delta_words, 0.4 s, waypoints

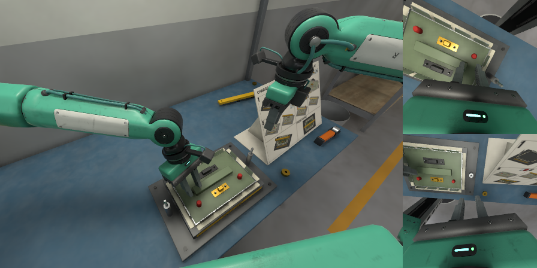R 192 286 330, 0 100 0, 66 0 75, 26. L -23 438 217, 26 94 -23, -66 0 -75, 27. Base. Head -10 45. Camera 1398, 0 71 70, 100 0 0

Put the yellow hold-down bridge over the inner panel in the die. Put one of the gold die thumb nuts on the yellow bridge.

R away 1 L left 44 up 51 away 148 tipaway 0 B500500500 E500500
